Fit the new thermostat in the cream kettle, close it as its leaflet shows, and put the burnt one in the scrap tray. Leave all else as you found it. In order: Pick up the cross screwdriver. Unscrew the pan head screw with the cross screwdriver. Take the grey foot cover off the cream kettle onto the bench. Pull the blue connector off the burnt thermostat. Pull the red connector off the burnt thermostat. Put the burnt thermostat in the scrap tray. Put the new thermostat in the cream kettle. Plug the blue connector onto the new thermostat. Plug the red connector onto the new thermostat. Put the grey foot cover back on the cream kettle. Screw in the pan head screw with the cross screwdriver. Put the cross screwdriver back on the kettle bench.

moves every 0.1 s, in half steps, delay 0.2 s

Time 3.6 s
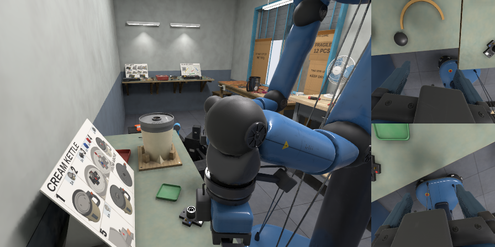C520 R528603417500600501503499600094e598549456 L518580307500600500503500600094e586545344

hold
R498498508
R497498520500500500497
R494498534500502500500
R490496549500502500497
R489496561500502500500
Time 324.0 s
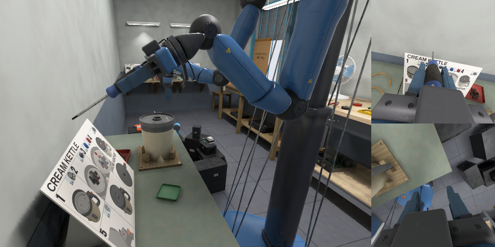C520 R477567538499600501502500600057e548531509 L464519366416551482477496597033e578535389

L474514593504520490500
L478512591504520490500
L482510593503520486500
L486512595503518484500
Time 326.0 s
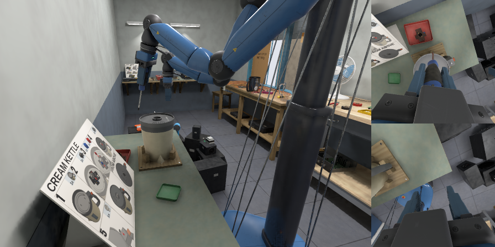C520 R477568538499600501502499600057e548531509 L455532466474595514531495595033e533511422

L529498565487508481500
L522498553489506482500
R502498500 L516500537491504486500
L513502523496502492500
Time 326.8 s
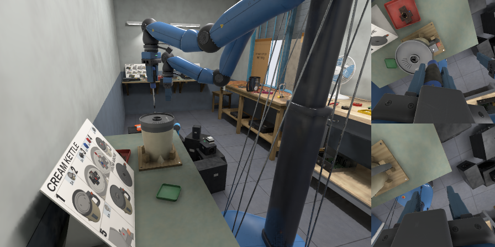C520 R477568538499600500502500600057e548531509 L462534489500600500540500592033e525488440

L500502500
L500504500
L500506500
L500508500
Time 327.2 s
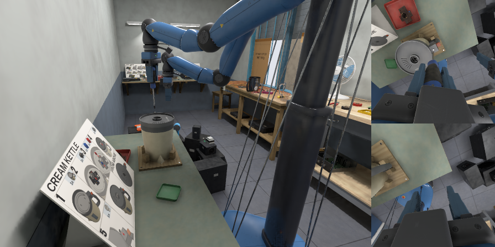C520 R477567538499600500502500600057e548531509 L462534489500600501540500592033e525488441

L500510500
L500508500
L500506502
L500504502
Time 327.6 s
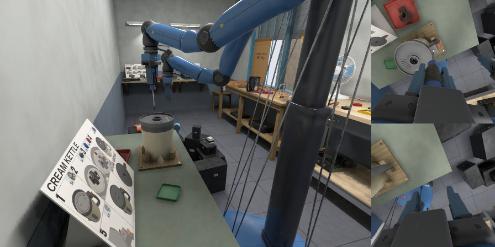C520 R477568538499600500502500600057e548531509 L462536489500600500540500592033e525488441

hold
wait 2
L500500498
L500502498
L502504500
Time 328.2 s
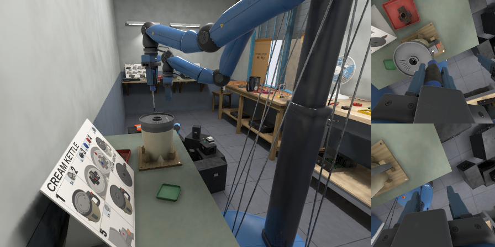C520 R477567538499600500502500600057e548531509 L462537489500600501540500592033e525488441

hold
L500502500
L500502500
L500502500
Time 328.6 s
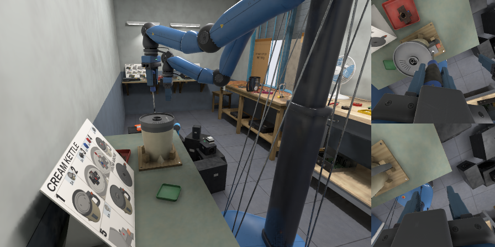C520 R477567538499600500502500600057e548531509 L462538489500600500540500592033e525488441

L500502500
L500502500
L500502500
L502502500
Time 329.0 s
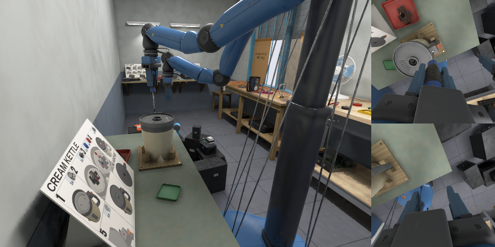C520 R477567538499600500502500600057e548531509 L462539489500600501540500592033e525488441

L502504500
hold
hold
hold
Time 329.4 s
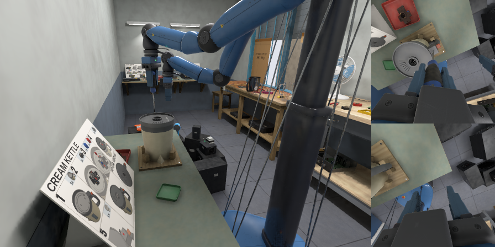C520 R477567538499600500502500600057e548531509 L462539489499600501540500592033e525488440

L498500500
hold
hold
hold
hold
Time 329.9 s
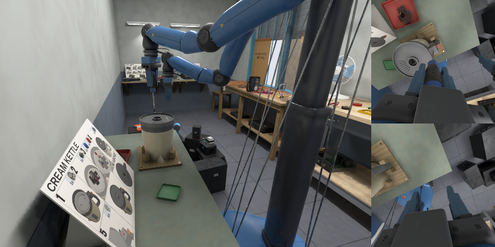C520 R477568538499600500502500600057e548531509 L462539489500600500540500592033e525488441

L500498500500500500500
L500496500
L500496498502500500500
L504494496504500502500
L504494496
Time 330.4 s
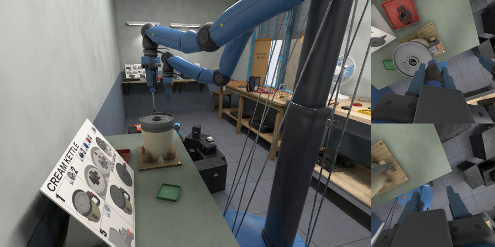C520 R477567538499600500502500600057e548531509 L462539489500600501540499592033e525488441

hold
hold
hold
hold
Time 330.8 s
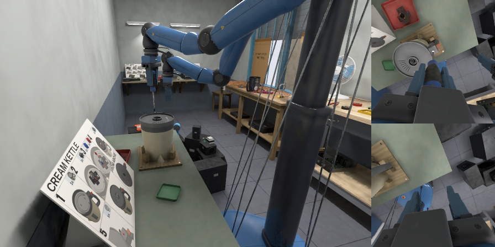C520 R477567538499600500502500600057e548531509 L462538489499600502540498592033e525490440

hold
hold
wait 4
L500502500
L500504500
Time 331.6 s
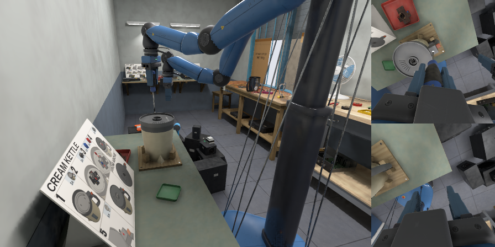C520 R477567538499600500502500600057e548531509 L462538489499600502540498592033e525490440

L502504500
L502504500
L500506500
L500506500
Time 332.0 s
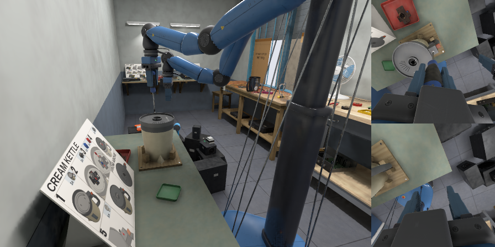C520 R477568538499600500502500600057e548531509 L462539489499600502540498592033e525490440

hold
L500500500
hold
hold
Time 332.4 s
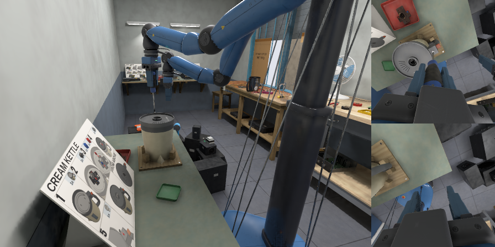C520 R477567538499600500502500600057e548530509 L462539489499600502540498592033e525490440

hold
hold
L502498500
hold
hold
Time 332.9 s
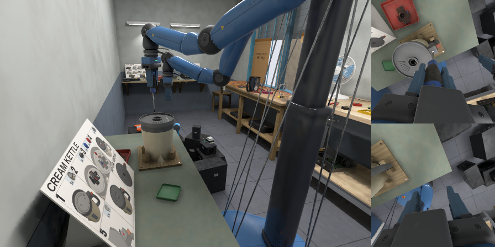C520 R477567538499600500502500600057e548531509 L462539489499600502540498592033e525490440

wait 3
L502502500
L500504500
L500506500
L502506500500504500500
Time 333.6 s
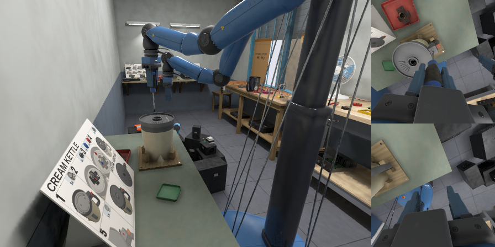C520 R477567538499600500502500600057e548531509 L462539489499600502540498592033e525490440

L502504500500510500500
L498504500500514498500
L500504500500516498500
R500500500 L502504500500516500500
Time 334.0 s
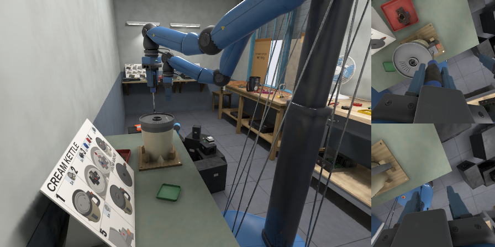C520 R477567538499600500502500600057e548531509 L462539489499600502543499590033e526490440

L502504500500516500500
L502504498500516500500
L502504498500516500500
L500504498500518498500
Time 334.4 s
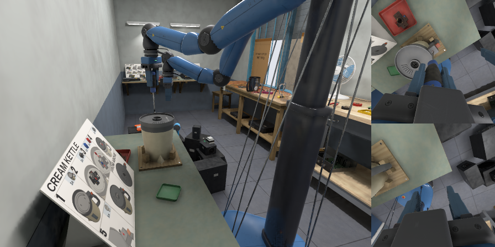C520 R477567538499600500502500600057e548531509 L462539489499600502554499584033e525490440

L500504498500518498500
L500504498500516498500
L502504500498516500500
L502504500498516500500
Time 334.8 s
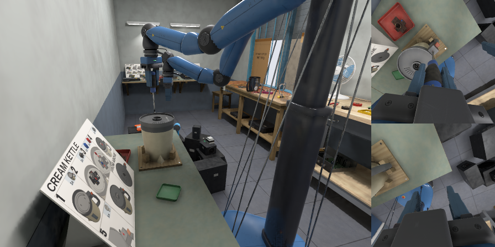C520 R477568538499600500502500600057e548531509 L462539489500600503564498577033e525490440

L502504498500516500500
L500504498500516498500
L500504498500516498500
L500504498500516498500
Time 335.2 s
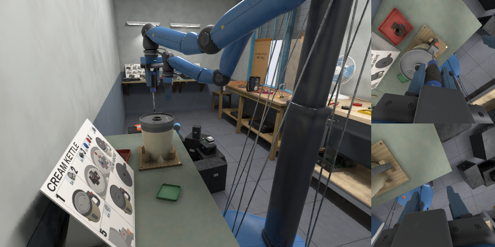C520 R477568538499600500502500600057e548531509 L462539489500600502573499569033e525490440

L502504498500516500500
L502504500498516500500
L502504500498516500500
L502504496500516500500
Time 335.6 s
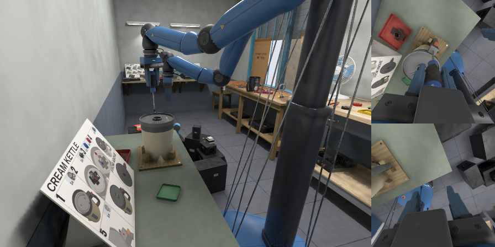C520 R477568538499600500502500600057e548531509 L462539489500600503580498559033e525489440

L500504496500516498500
L500504500498516498500
L502504498498516500500
L502504500498516500500
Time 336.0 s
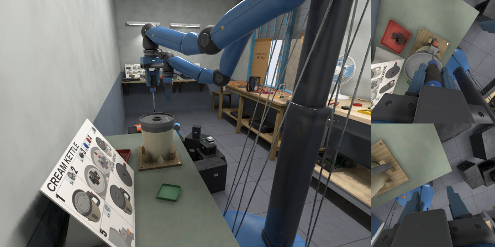C520 R477568538499600500502500600057e548531509 L462539489501600503587498549033e525489440

L500504498498516498500
L500504496500516498500
L502504496500516500500
L502504498498516500500
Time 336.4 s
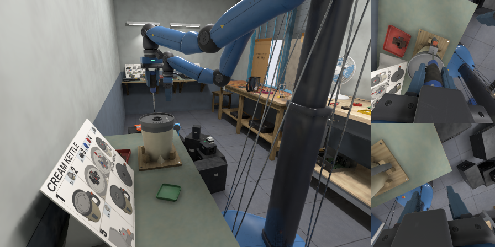C520 R477567538499600500502500600057e548531509 L462539490501600502592499538033e525489440

L500504498498516498500
L500504498498516498500
L502504498498516500500
L502504498498516500500
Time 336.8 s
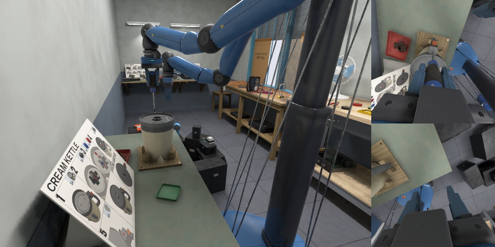C520 R477567538499600500502500600057e548531509 L462539489501600502596498527033e525489440

L502504494500516500500
L498504494500518498500
L498504498498518498500
L502504498498516500500
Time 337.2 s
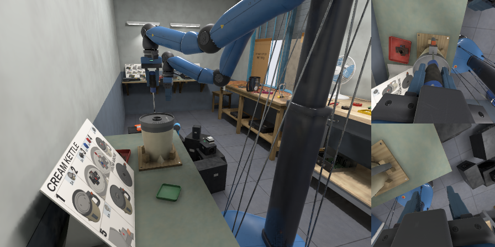C520 R477568538499600500502500600057e548531509 L462539489501600502599499515033e525489440

L502504498498516500500
L502504498498516500500
L502504498498516500500
L502504498498516500500
